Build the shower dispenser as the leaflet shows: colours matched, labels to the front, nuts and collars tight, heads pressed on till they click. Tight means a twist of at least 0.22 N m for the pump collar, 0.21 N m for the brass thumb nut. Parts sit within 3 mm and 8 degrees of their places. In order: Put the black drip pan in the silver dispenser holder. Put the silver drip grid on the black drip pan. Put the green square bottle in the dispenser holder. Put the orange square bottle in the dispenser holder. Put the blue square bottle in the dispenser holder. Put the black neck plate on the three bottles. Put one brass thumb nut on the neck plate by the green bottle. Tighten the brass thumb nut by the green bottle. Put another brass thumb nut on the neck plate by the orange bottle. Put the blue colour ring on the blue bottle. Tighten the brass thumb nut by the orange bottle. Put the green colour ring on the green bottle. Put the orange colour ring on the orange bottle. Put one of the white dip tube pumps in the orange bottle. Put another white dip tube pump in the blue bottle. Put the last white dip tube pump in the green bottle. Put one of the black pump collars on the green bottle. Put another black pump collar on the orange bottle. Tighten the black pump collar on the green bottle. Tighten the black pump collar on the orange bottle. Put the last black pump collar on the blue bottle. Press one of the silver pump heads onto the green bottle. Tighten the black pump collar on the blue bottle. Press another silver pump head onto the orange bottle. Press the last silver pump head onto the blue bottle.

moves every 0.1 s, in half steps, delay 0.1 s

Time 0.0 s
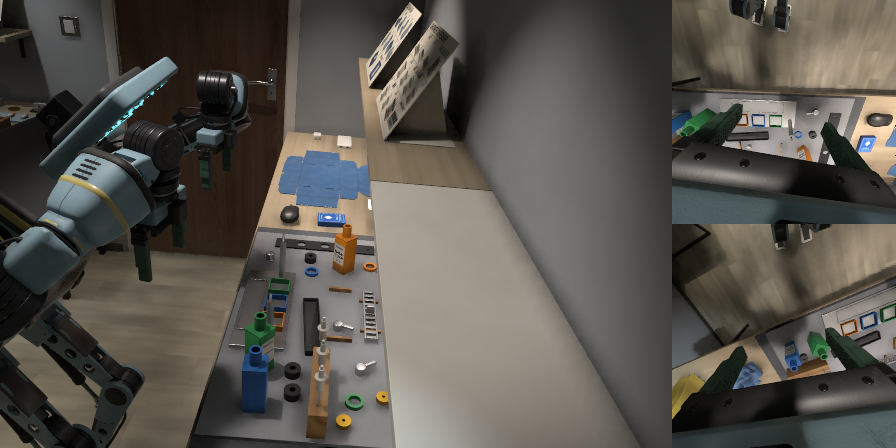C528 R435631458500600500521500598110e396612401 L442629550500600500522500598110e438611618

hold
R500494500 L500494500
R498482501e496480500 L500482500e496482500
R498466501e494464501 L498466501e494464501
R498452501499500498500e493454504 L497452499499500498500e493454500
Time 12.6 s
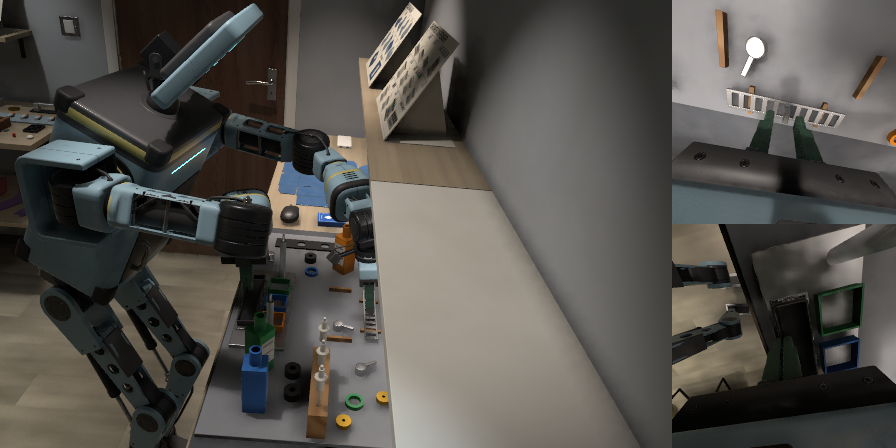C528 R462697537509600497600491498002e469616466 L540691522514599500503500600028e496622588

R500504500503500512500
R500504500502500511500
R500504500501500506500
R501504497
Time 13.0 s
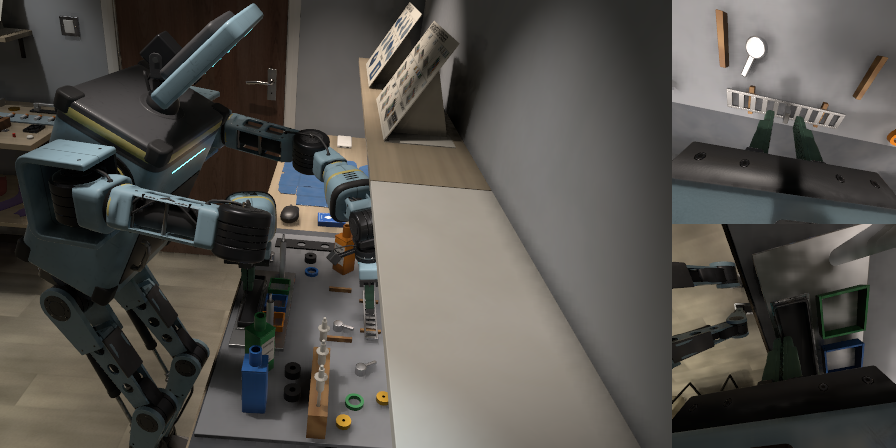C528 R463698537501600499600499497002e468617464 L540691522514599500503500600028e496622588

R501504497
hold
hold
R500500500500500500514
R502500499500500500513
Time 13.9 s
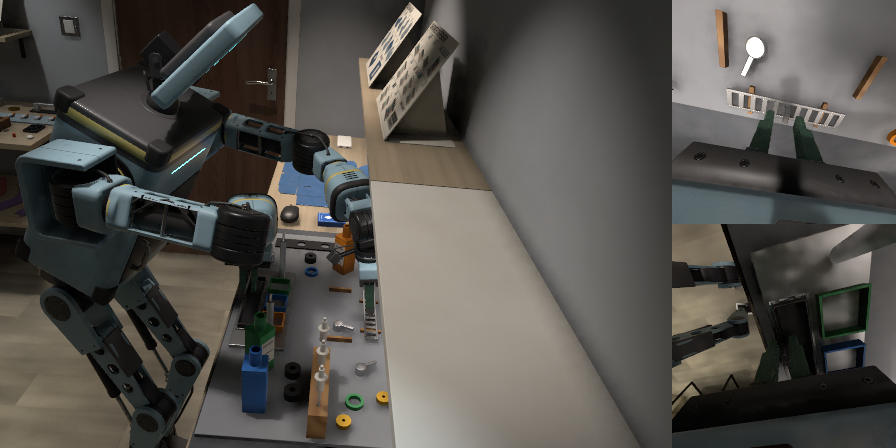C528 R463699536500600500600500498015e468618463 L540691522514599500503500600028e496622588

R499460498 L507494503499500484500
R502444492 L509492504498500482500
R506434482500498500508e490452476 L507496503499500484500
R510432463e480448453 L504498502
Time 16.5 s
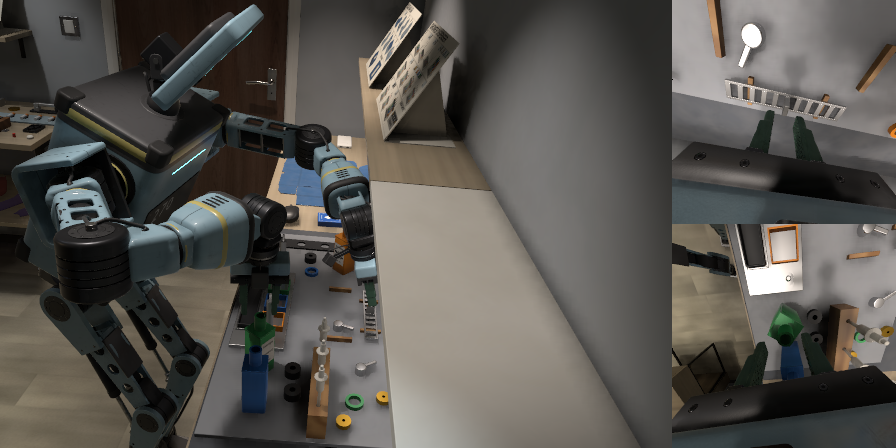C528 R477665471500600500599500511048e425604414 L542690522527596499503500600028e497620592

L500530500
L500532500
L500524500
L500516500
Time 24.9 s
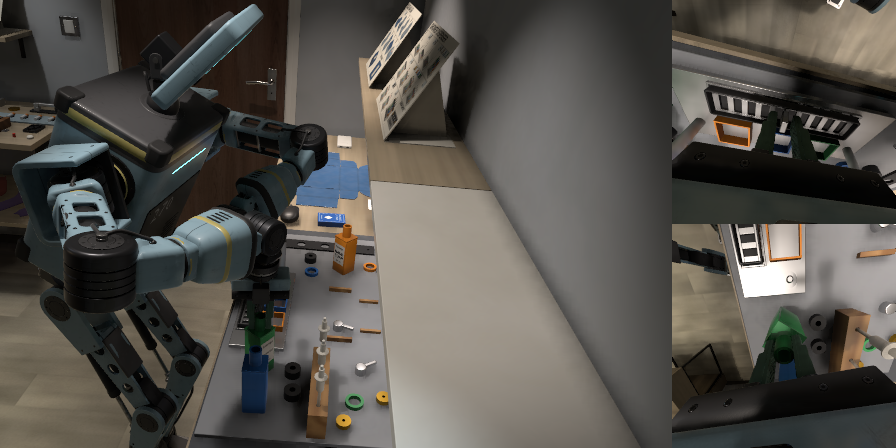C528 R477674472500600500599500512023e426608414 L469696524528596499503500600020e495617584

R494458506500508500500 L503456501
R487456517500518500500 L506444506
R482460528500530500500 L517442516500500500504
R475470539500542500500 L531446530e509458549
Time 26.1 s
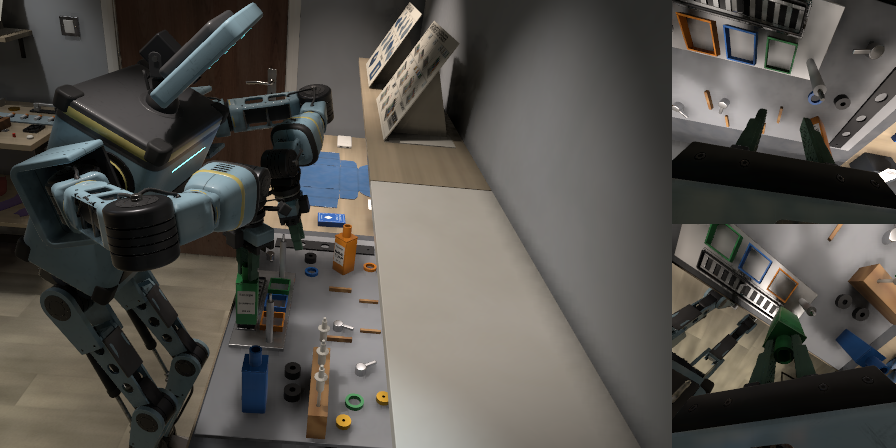C528 R468660499500600500566500425023e441595427 L499667552528596499503500600048e496600627

R513496555500556500500 L572478571e475492581
R514496557500556500500 L574482569e474498572
R517496558502556499500 L573490565e477506561
R519500557500556500500 L565502556e482512547
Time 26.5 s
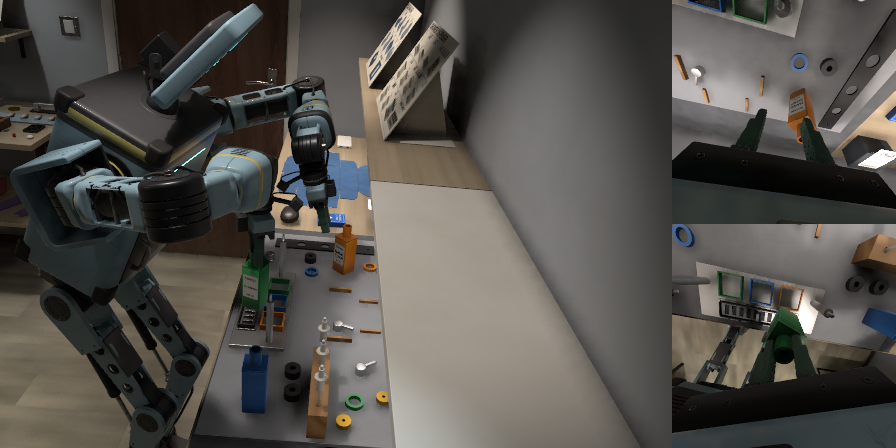C528 R471659511500600500529500404023e450591438 L515664567528596499503500600048e491600643

R519498557500556500500 L557504542e487510532
R518500555500556500500 L541508529501500497500e493510519
R518504555500556500500 L526510519e496508509
R518506555502556499500 L511504507e499504503
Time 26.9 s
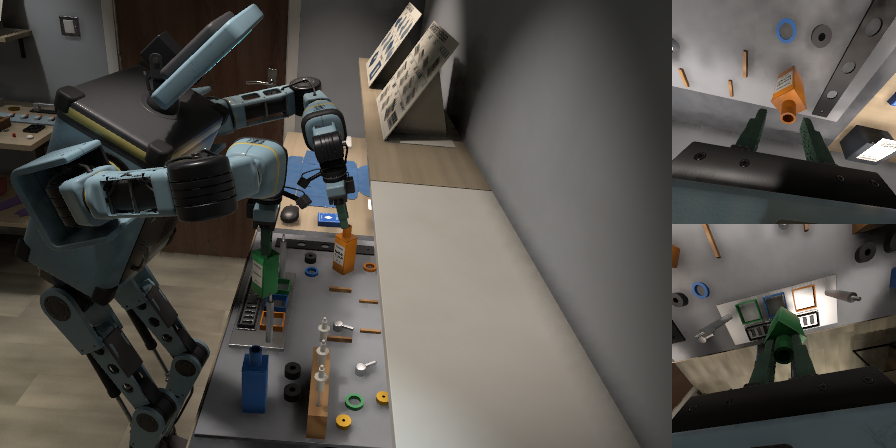C528 R476660524500600499486499401023e457588451 L525665574529596499503500600048e489602649

R518508555502556499500 Le500500500
R517514553500556500500
R517514550500554500500
R516516544500548500500 L500502500
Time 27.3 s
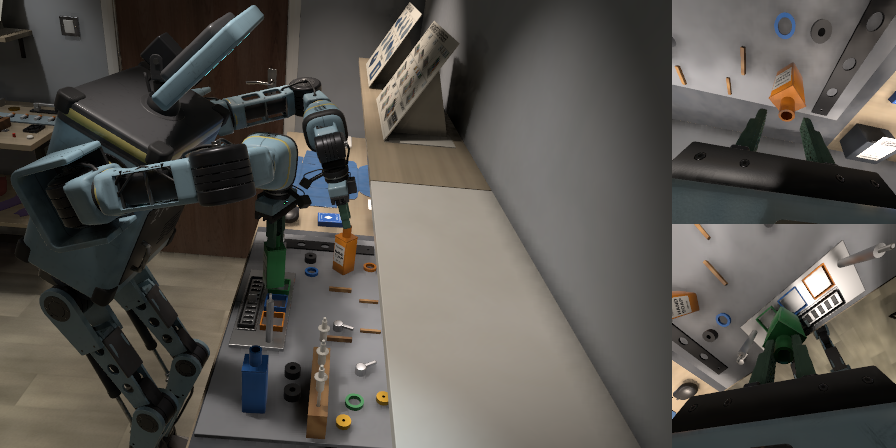C528 R480662536500600500446500416023e463587463 L525665574530596499503500600048e489602649

R513514536500540500500
R509510525500530500500
R505508516502518499500
R503504508502508499500
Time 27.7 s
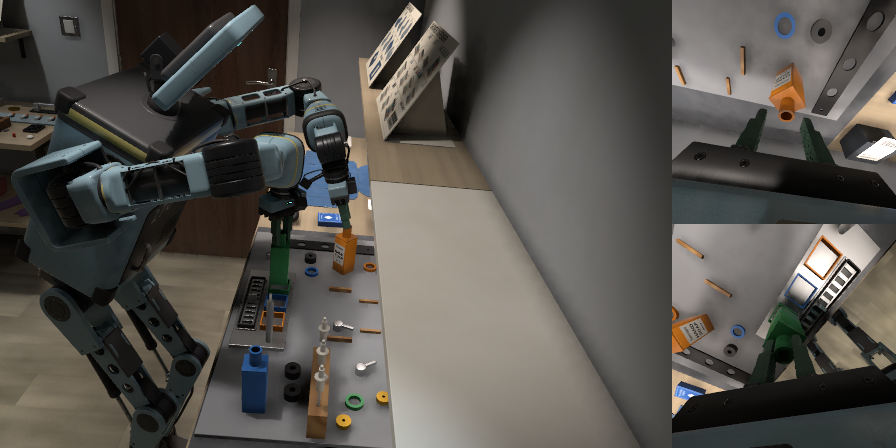C528 R482665542500600500428500431023e465588469 L525665574530596499503500600048e489602649

hold
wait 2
R497502499
R497508499497500499500
R498512501
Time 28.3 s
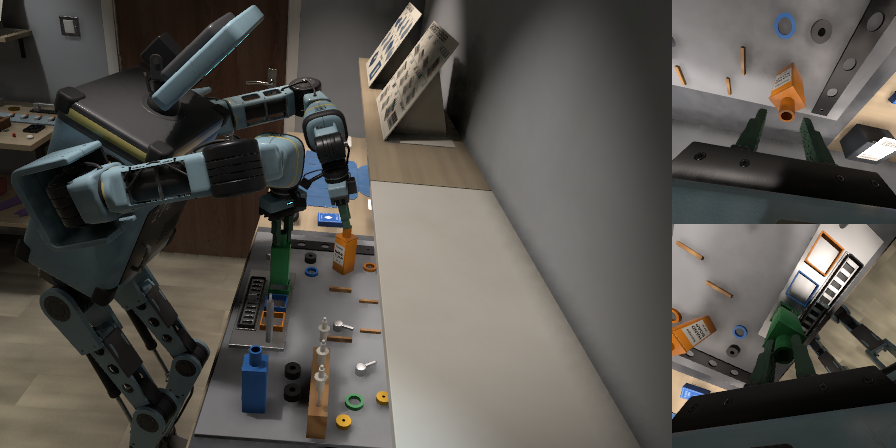C528 R482665542500600500427500431023e465588470 L525665574530596499503500600048e489602649

R500512500
R500510500
R500510500
R500510500
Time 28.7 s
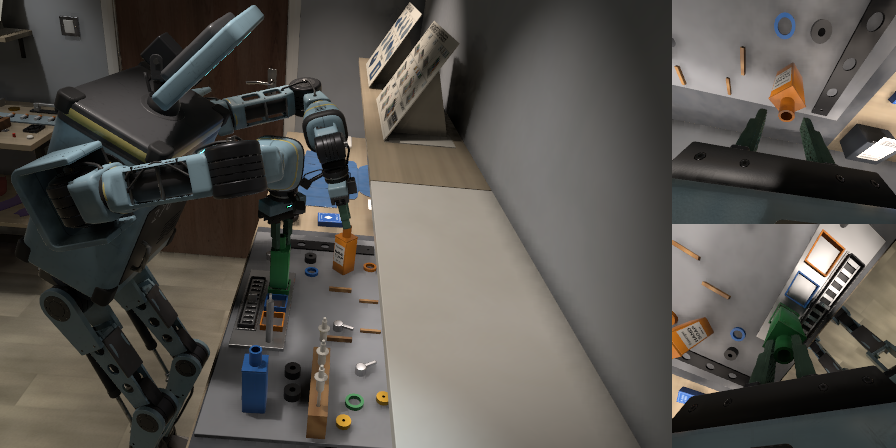C528 R482668542501600499427500431023e466589470 L525665574530596499503500600048e489602649

R500510500
R498512501
R500512500
R499510498
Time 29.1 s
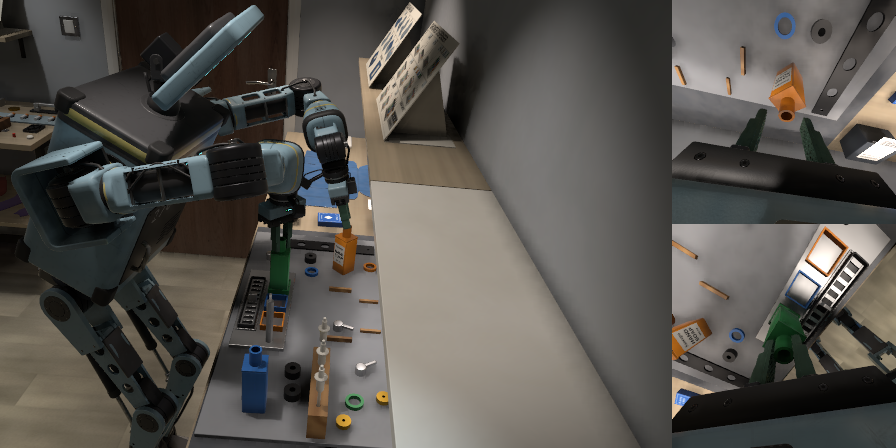C528 R482670542501600499428500431023e466591471 L525665574530596499503500600048e489602649

R499510498
hold
R500502500
hold
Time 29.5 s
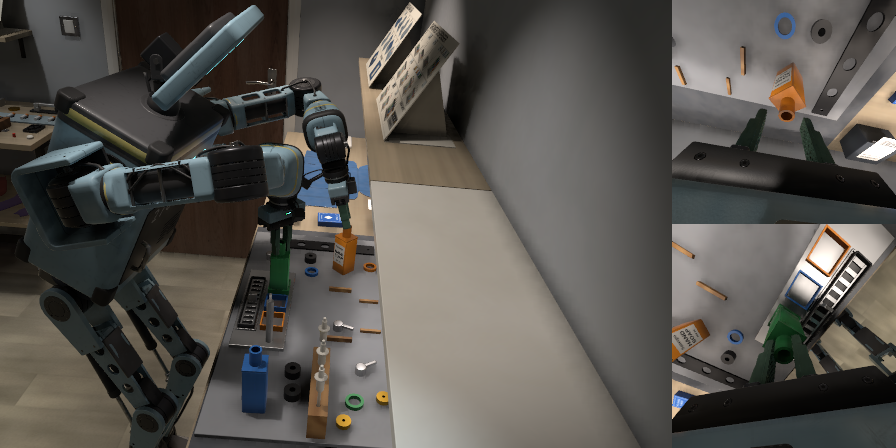C528 R482672542501600499427500431023e466591471 L525665574530596499503500600048e489602649

hold
L504512502
L508526505
L506532506
L502532503
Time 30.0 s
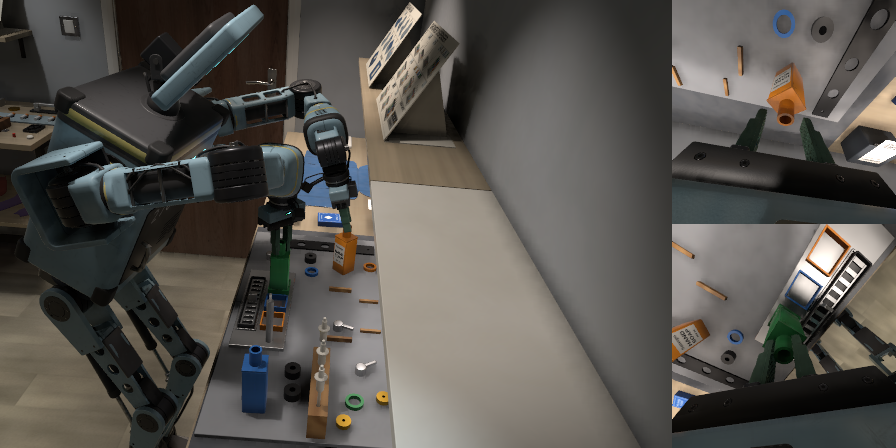C528 R482672542501600499427500431023e466591471 L526670575529596499503500600048e490604649

L500526500
L499518498
hold
L500502500
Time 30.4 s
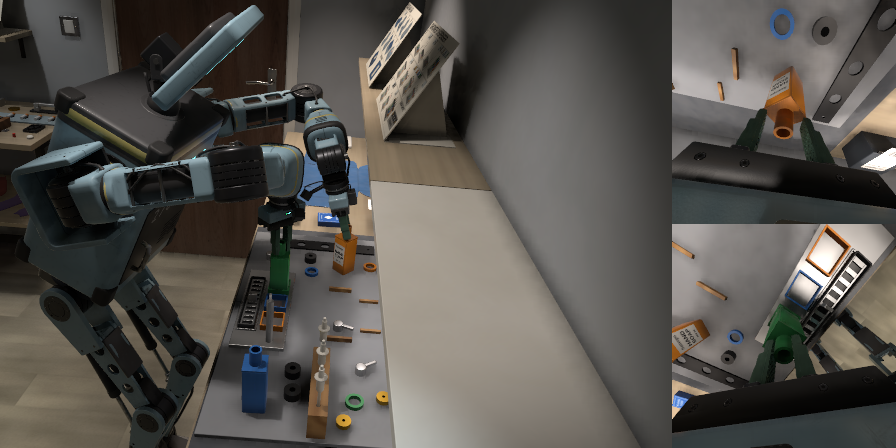C528 R482672542501600499427500431023e466591471 L526674575530596499503500600048e490606648

L500500500500500500460
L500500500500498500460
L500500500500498500460
L500500500500500500471
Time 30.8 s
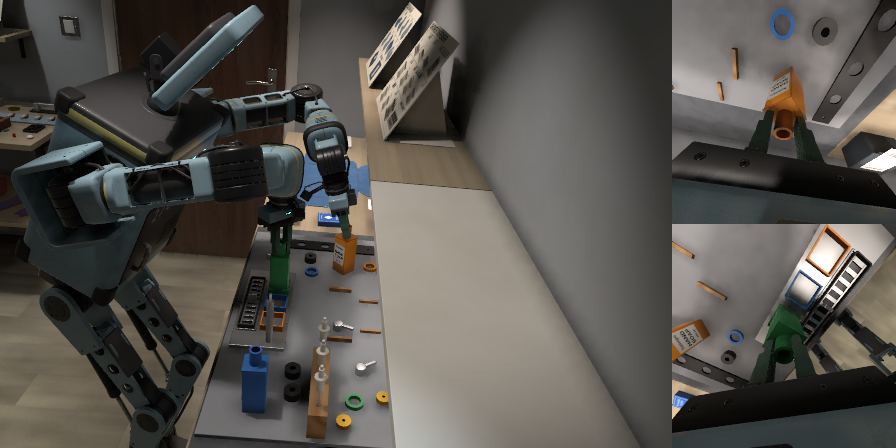C528 R482672542501600499427500431023e466591471 L526674575530596500502500600023e490606648

hold
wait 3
R500502500500500500514
R500502500500500500513
R500502500
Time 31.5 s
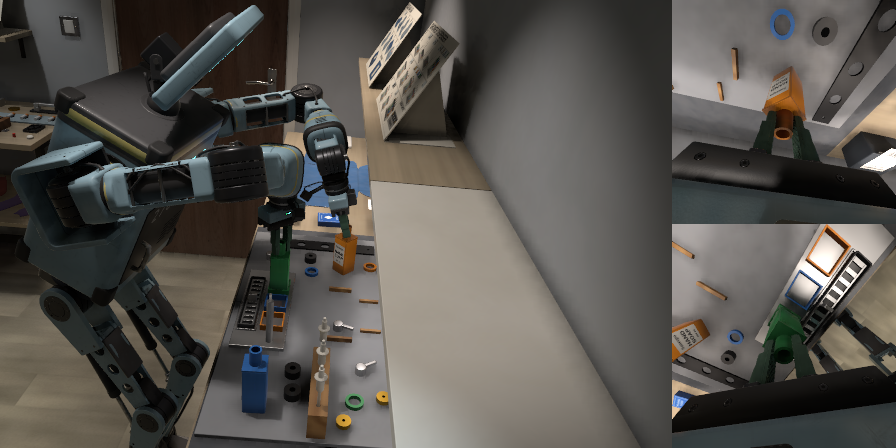C528 R482672542501600499427500431035e466591471 L526674575530596499502500600023e490606648

hold
R500488500
R500470500
R501454497 L499490498e499488498
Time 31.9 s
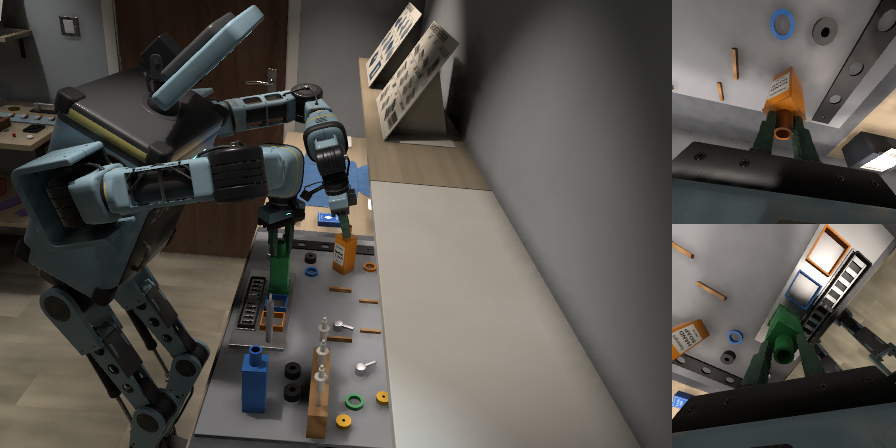C528 R482670542501600499427500431036e466590470 L526674575530596499502500600023e490606648

R500448493 L498472497500502500500e498480497
R499452479 L492458486500504500500e498476497
R497464462 L483458473498508501500
R497474443500500500503 L475464452498514501500
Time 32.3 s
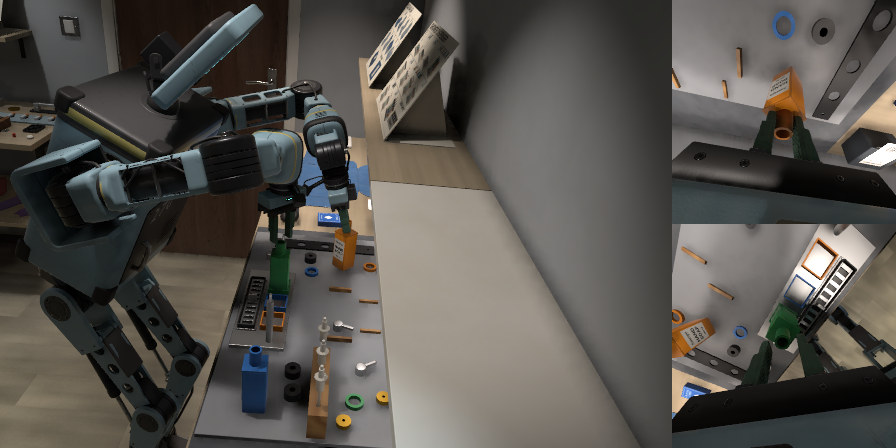C528 R482660539501600499427500431036e462584465 L525667573530596498504500600023e490602647

R498486421 L463474436499520503500
R499492407500498500506 L455480424501524502500
R497498401501498502500 L451488417501526502500e520482438
R496502399501500502503 L449494414501528502500
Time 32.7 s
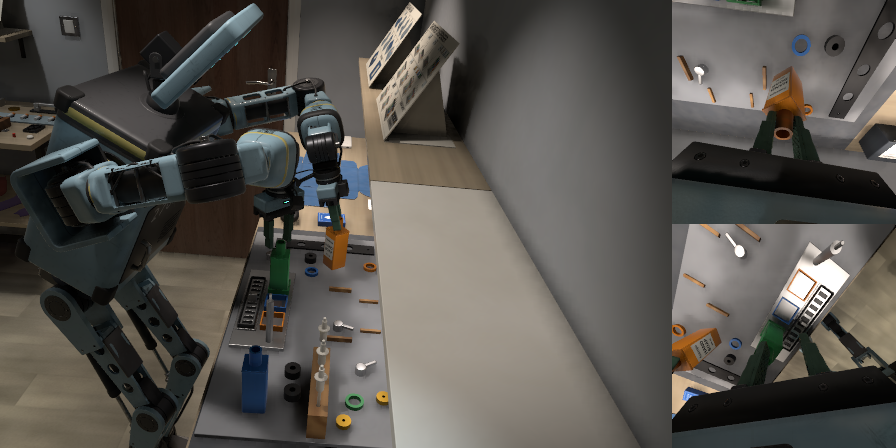C528 R481657521501600500428501431042e454585447 L516662559528596494520500598023e494599636

R495504397e444506417 L449494414500528500500
R496504399498498501500 L447496415500528500500
R496504399 L447500415500528500500
R496506399 L448502417500528500500
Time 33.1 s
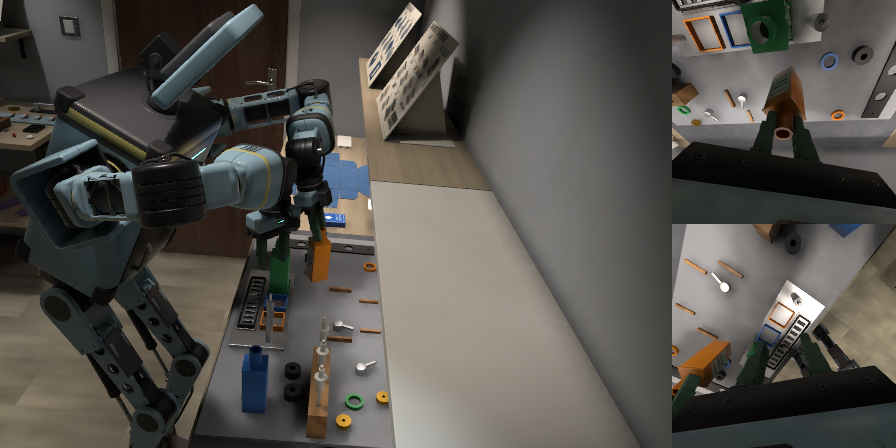C528 R480657498500600500429500430045e441588430 L504661540526596489541500591023e497597619

R496508399 L448500417499528498500e504496422
R498508398500500500505 L447502415499528498500e500496420
R498508398 L448504417499528498500e496502418
R499512400500498500500 L451506422499526498500e493504424
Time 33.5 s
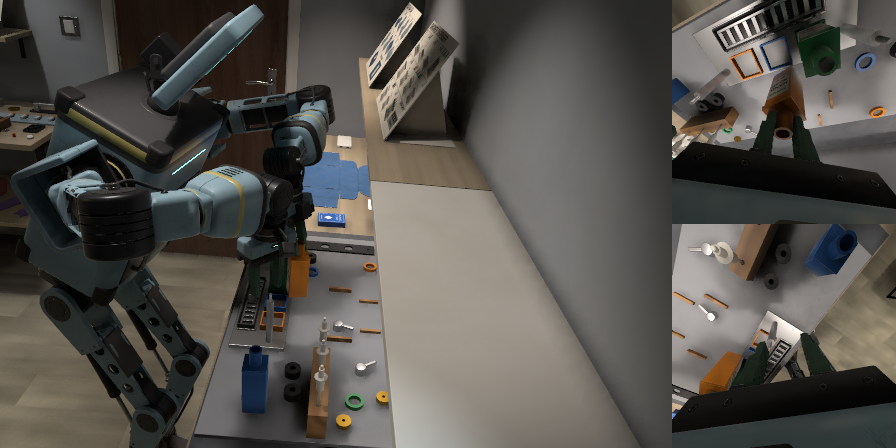C528 R479659476500600500429500430050e425594417 L492662521524596484559499581023e497597602

R498514402498498501497 L457508430499522498500
R497518408 L463510445499518498500
R498520421 L474510462499514498500
R497518438e464514484 L485506476497508499500
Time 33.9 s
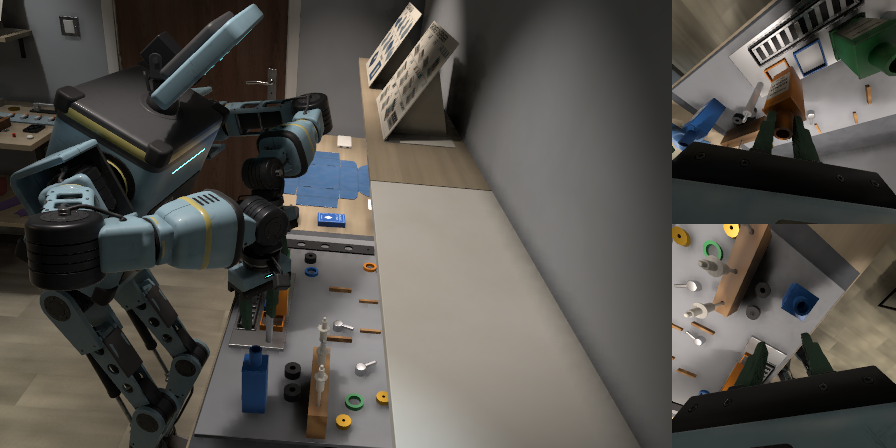C528 R478662455500600500429500429047e414600410 L483664507522596480571498570023e495599589

R499516456
R500510474
hold
hold
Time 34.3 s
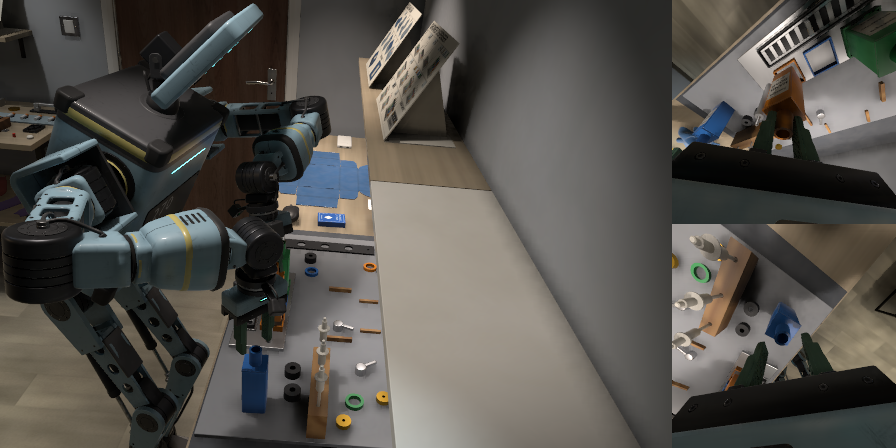C528 R477665446500600500429500429047e410602409 L482664505522595479573498569023e495599589

hold
L500502500
L501506502
L502510503501500502500
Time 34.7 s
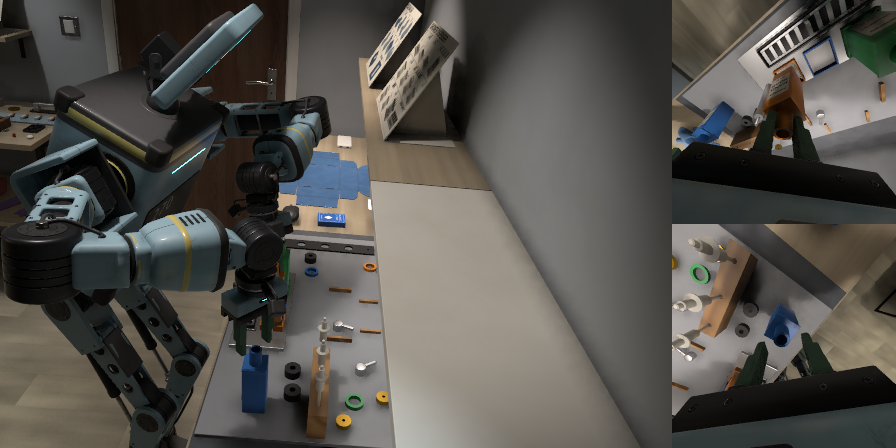C528 R477665446500600500429500429047e410601409 L482665505522595479573498569023e495600589

L502510503
L501510502
L500510500
L500510500
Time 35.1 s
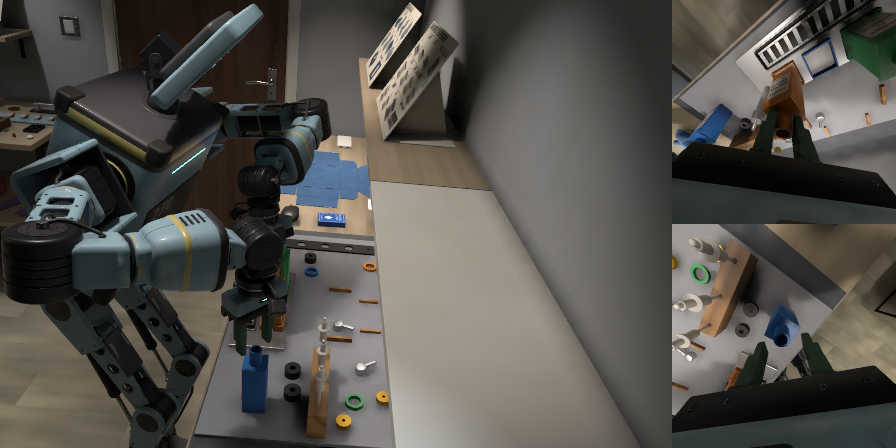C528 R477665446500600500429500429047e410601409 L482667506521596479573499569023e495601589

L500512500
L500512500
L500510500
L500510500
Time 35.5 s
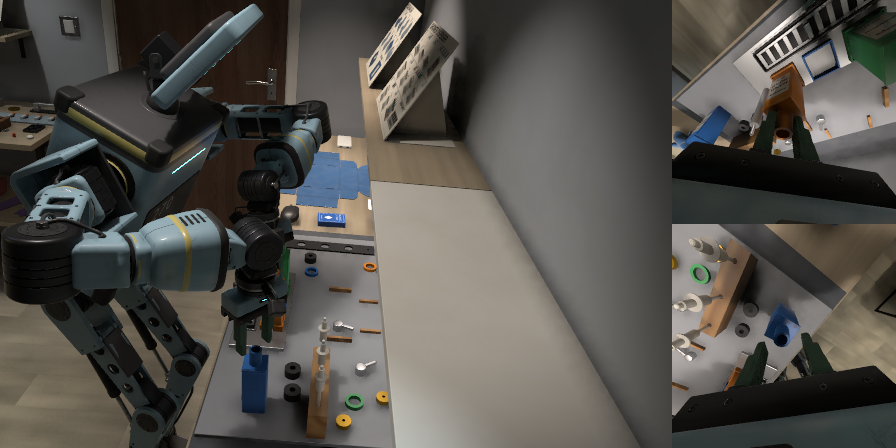C528 R477665446500600500429500429047e410601409 L483670506521596479573499569023e495603589

L500510500
L500508500
L500504500
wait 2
R503514501
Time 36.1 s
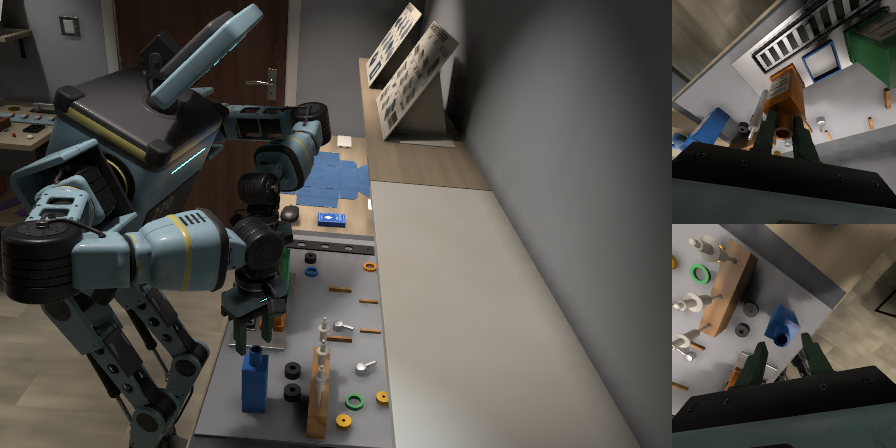C528 R477665446500600500429500429047e410601409 L483671506521596479573499569023e495604589

R504526500
R503532501
R500534500
R500528500
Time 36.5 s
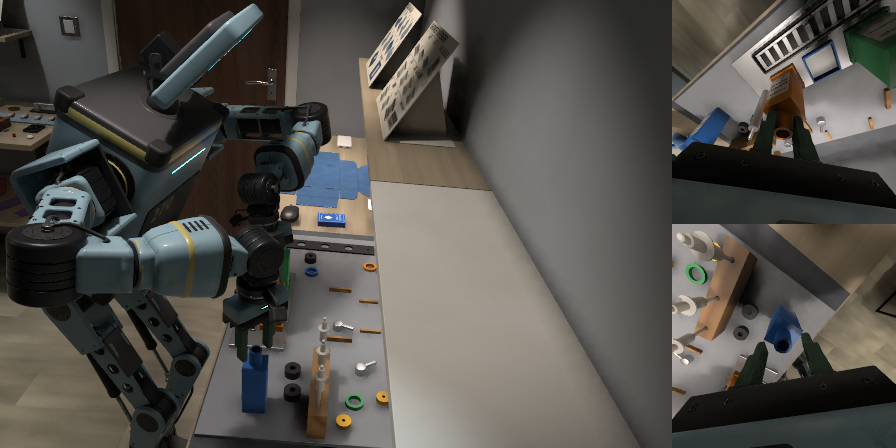C528 R478671446500600500429499429047e412604409 L483671506521596479573499569023e495604589

R500518500
R502508499
hold
R500500500
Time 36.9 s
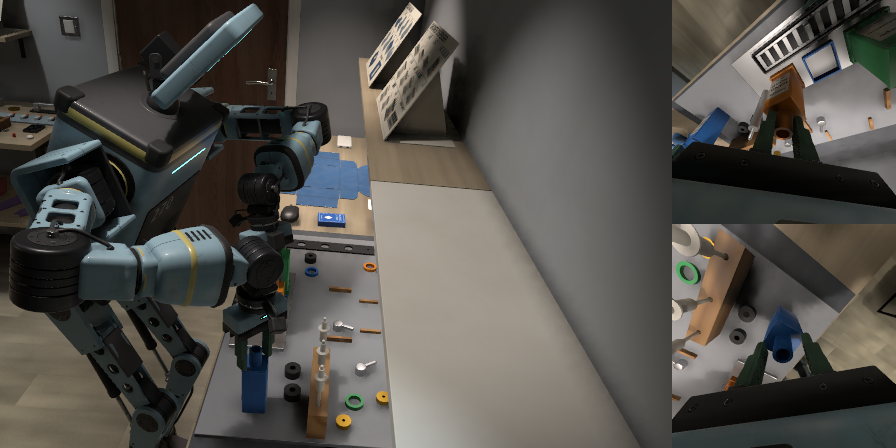C528 R478674446500600500429500429047e412604409 L483671506521596479573499569023e495604589

R500500500502500499460
R500500500502500499460
R500500500500500500460
R500500500500500500469
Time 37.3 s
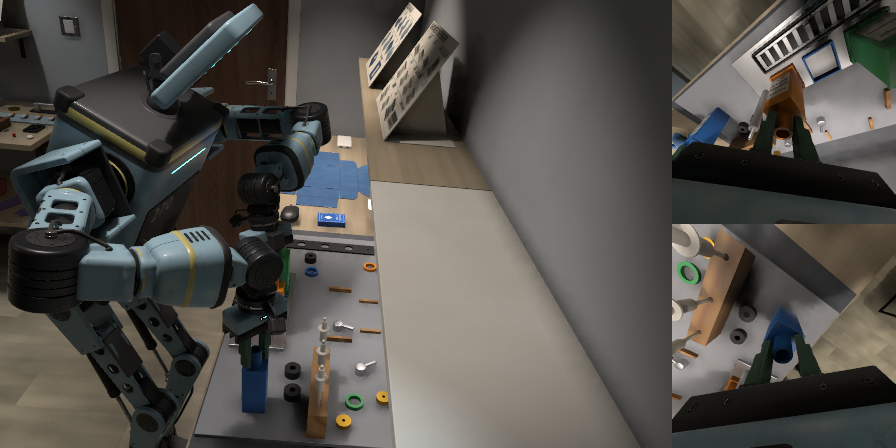C528 R478674446500600500429500429023e412605409 L483671506521596479573499569023e495604589

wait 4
L500500500
hold
hold
hold
L500500500500500500514
L500500500500500500513
hold
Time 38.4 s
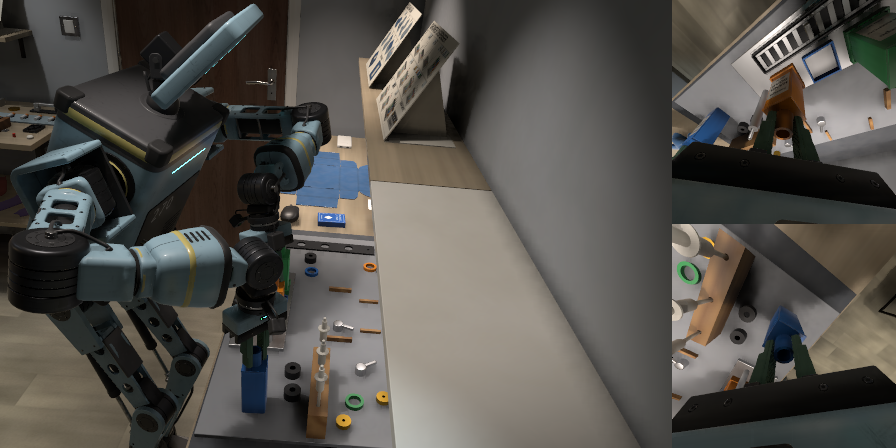C528 R478674446500600500429500429023e411605409 L483671506521596479573499569034e495604589

hold
R500492500 L500492500
R498476501 L500474500
R497458507 L501458502
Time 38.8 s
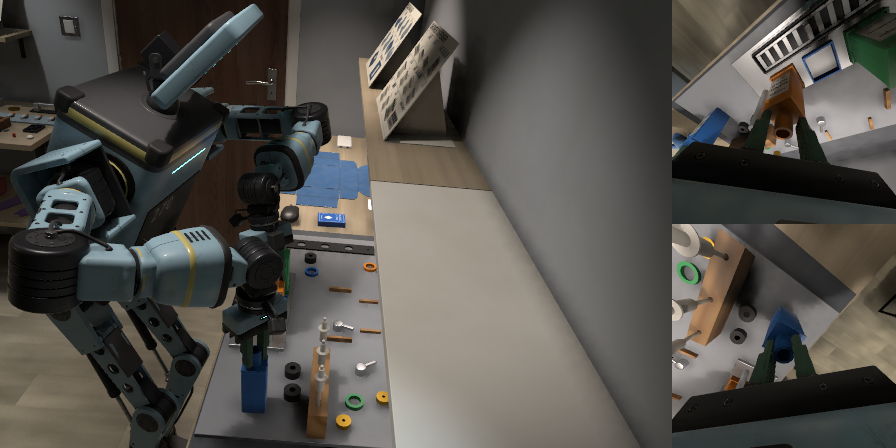C528 R478673446500600500429500429023e411604409 L483670506521596479573499569036e495602589

R494448520 L501450506501498502500
R490444537 L506454517500496504500
R484448557 L514468534500492504500
R478456575500502500500e523468514 L519486554501488506506e507488550
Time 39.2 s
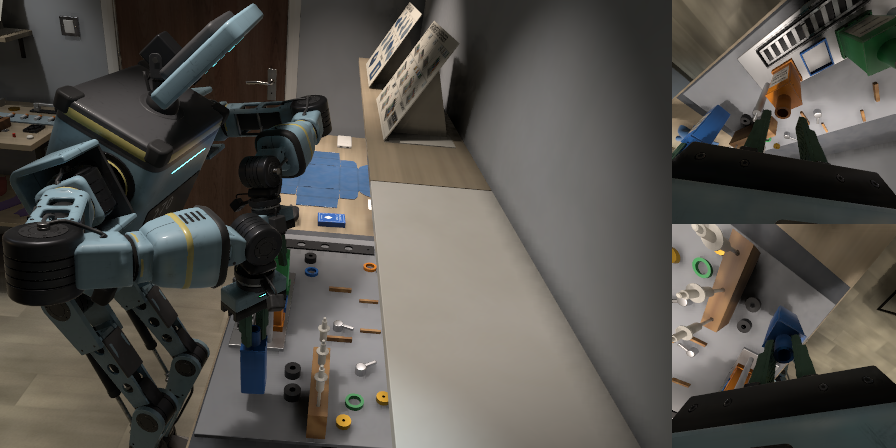C528 R476662452500600500429501429023e412600410 L483660508520596480571500570036e496598594

R474466587e532464520 L525500571503484508500e509496567
R472474595 L529510585503480508509e510506584
R471482598 L532522593502478511500e506512588
R473484597 L530526594502478511506
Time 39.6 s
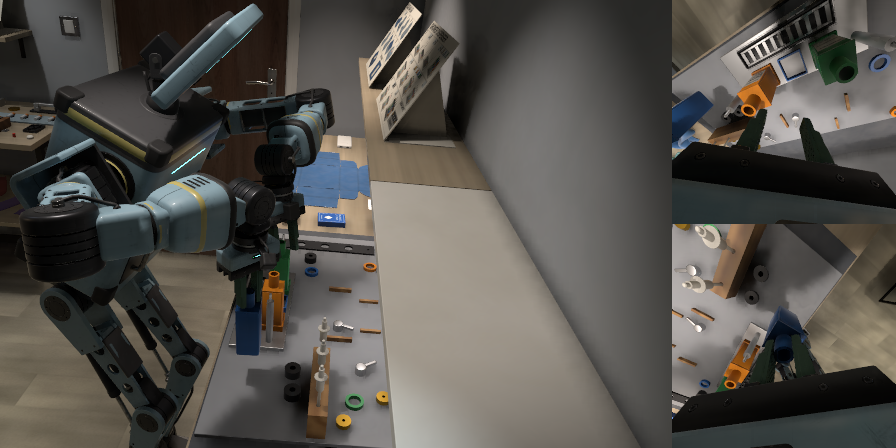C528 R471655472501600500428500430023e420592415 L489660525517597483561503579047e498599611

R471490598 L529530595503478508500
R474492599501500502500 L529530595503478508505
R477494599 L528530594503480508500
R484498599e568466571 L526532595504480507505e479518584
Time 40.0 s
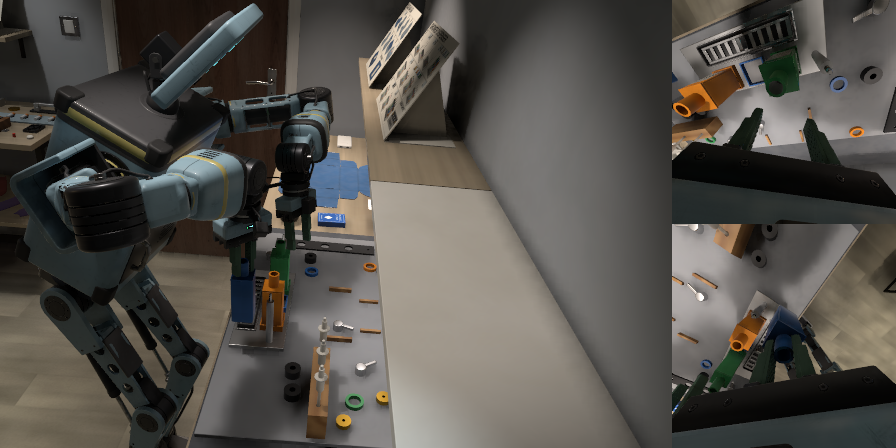C528 R465653493500600500428500430023e435585426 L496667546512598487547506588058e496604632

R493500599e567468581 L524536596505480508500e474516580
R503504592 L523538594505480508500e471520579
R513510577500502500500 L522542592504480507500e468522574
R527514559 L521544591504480507500e465522569
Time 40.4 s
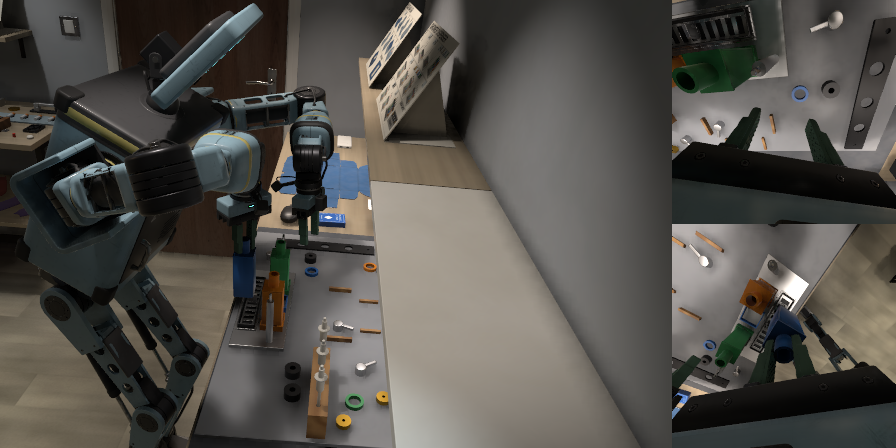C528 R464654515500600500428500430023e449581443 L502675567508599491532506594063e490608649

R541518543 L520546589504480507500e464524560
R551526529 L519550587504480507500e464524553
R557534516 L521552586506482506500
R553536509 L522552581506482506500
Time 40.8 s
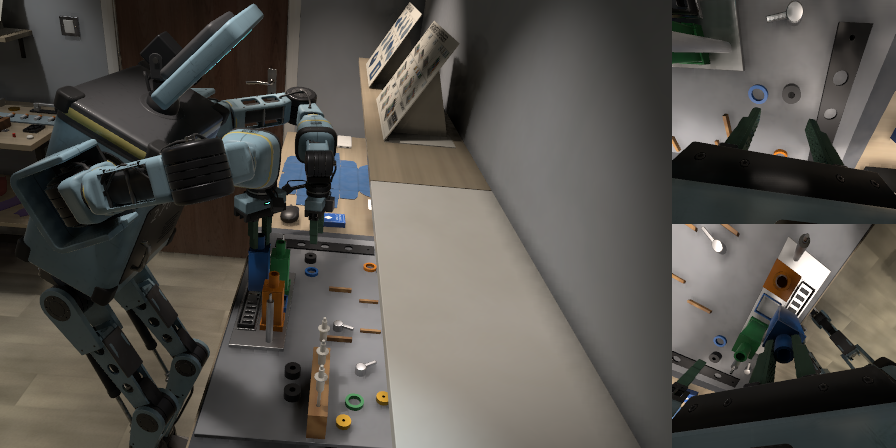C528 R474658523500600500428499431023e456584451 L506685586504600495517504598063e482614662

R536534506 L519548573505484504500
R521524503 L516538560504486502500
R508512502 L512528542502490503500
L509518525501494502500
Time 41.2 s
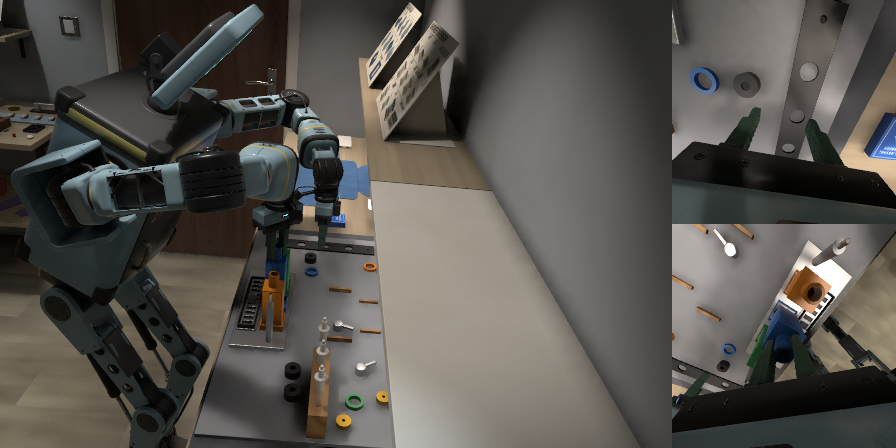C528 R481665524500600500428500431023e459588453 L511695601501600499506501600063e477618668

L503508512
hold
L500500500
hold
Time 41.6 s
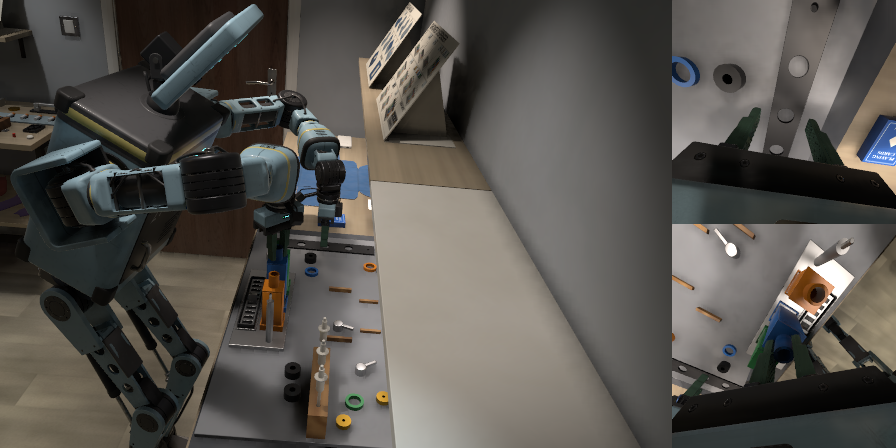C528 R481665524500600500428500431023e459588453 L511697604500600499504501600063e476618669

L502502499
L503506501
L505508504502500499500
L505508504
R500500500500502500500 L505508504
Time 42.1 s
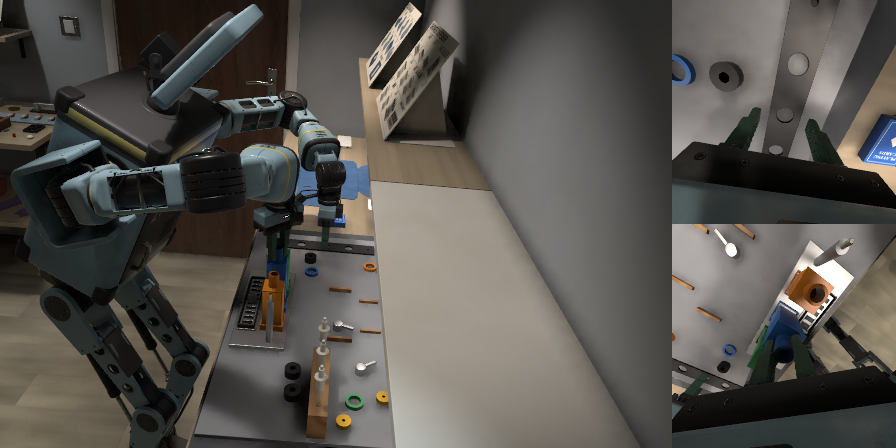C528 R481665524500600500428500431023e459588453 L512698604501600500504500600063e477619668

R500506500 L504510502
R500510500 L500510500e504496495
R500510500 L499510498
R499510498 L500508500
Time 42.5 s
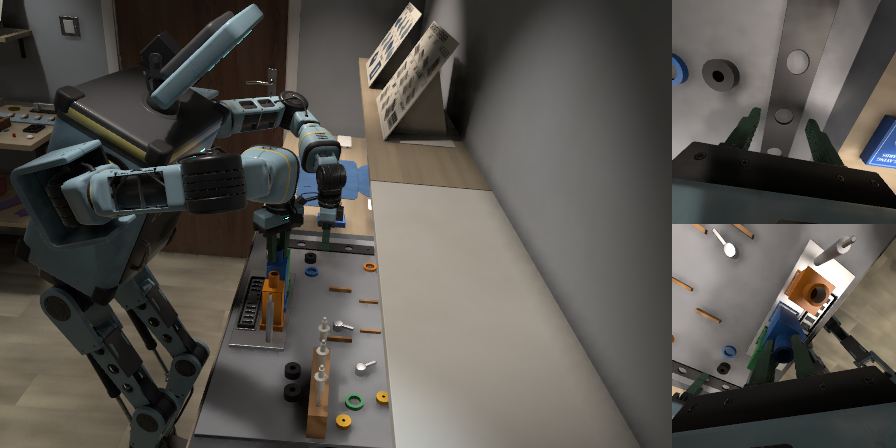C528 R481666524500600500427500431023e459589453 L513700605501600500504500600063e477618668

R499512498 L498508501
R500510500 L500508500
R501510502 L500510500
R501510502 L500508500500500500460
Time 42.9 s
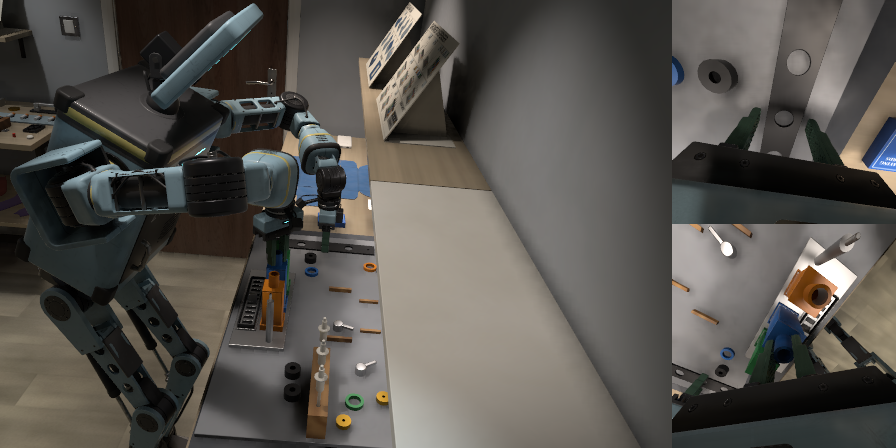C528 R481669524500600500427500431023e460590453 L513702605501600500504500600063e477619668

R500510500 L500504500500500500460
R499512498 L500500500499500498460
R499512498 L500500500499500498490
R500510500 L500500500500500500490
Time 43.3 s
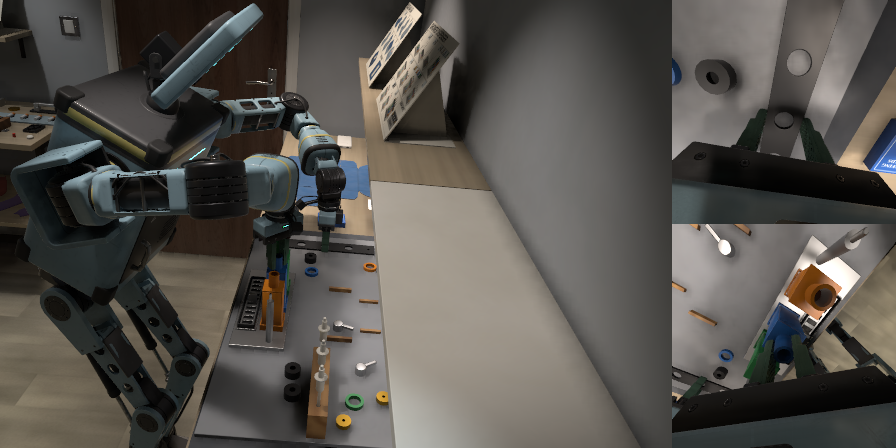C528 R481672524500600500427500431023e460592454 L513703605501600499504501600047e477619668

L500502500500500500490
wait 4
R500500500
hold
hold
hold
R500500500500500500515
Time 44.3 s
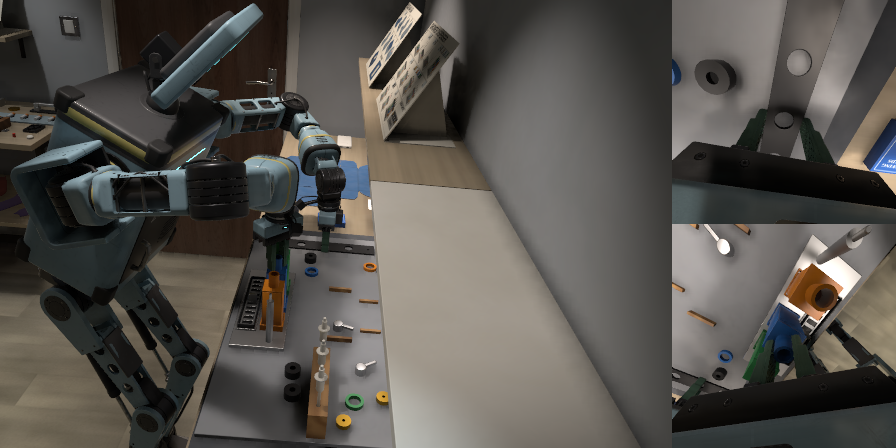C528 R481672524500600500427500431023e461592454 L513703605501600500504500600047e477619668

R500500500500500500513
hold
hold
R500496500
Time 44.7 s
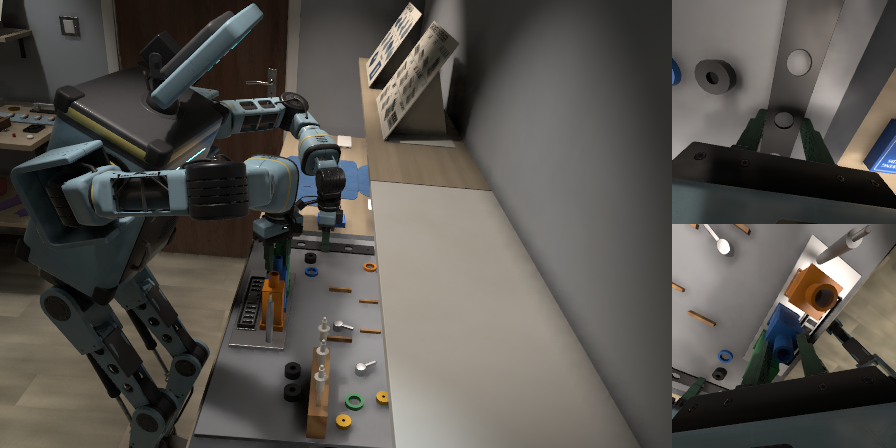C528 R481672524500600500427500431036e461592454 L513703605501600499504500600047e477619668

R500478500
R502460499 L502496499
R503452498500498500500 L501478497
R510454494501496497500 L497458492500504500500
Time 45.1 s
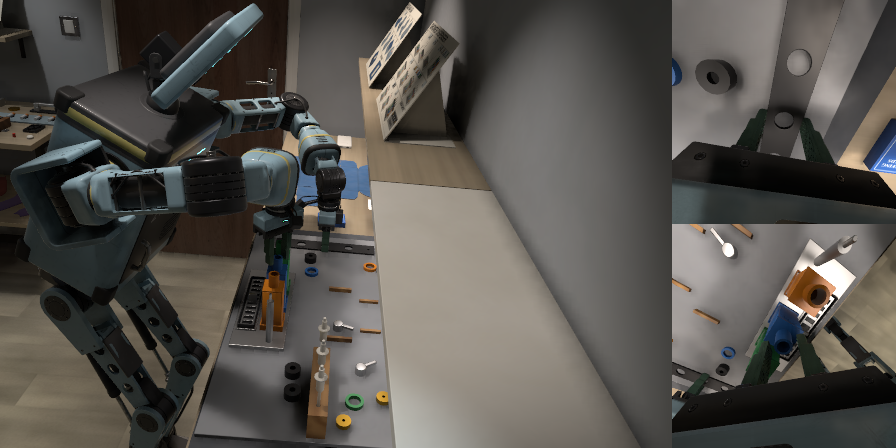C528 R481664524500600500428500431036e459588453 L513701604501600499504501600047e477619668

R521472485500490496500 L493448478501512502500
R535492476500482496503 L493446462501522502500
R547512466501476494500 L494450445502532499500
R559528459500472493504 L491456433502538499500e534476460
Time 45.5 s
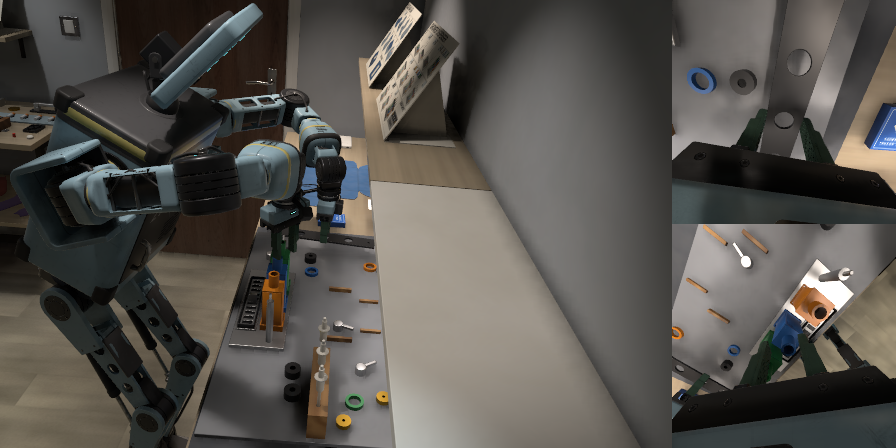C528 R488662519504600500437503422039e457589449 L511690597501600500520500598047e480615665

R563542454500470493500 L490462426500540500500e538476451
R566548452499470491503 L489464425500542500500
R568554451497470492500 L487468426500542500500
R566554452497470492504 L489468425500542500500
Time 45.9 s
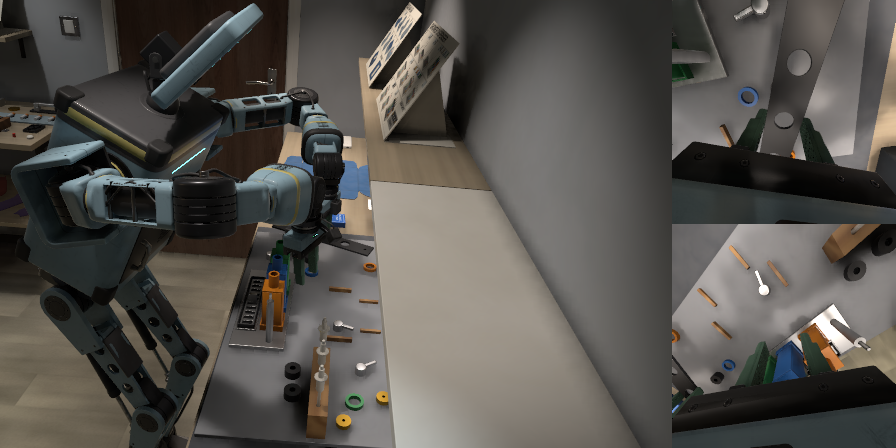C528 R503672508509600501457505410045e457598445 L508682580501600500550499587047e488611653

R565554450497470492500e499532487 L489470425500542500500
R565554445497470492500 L487470423500542500500
R567550444496470490500 L486470424500542500500
R566546443496470490500 L487470423500542500500e523482431
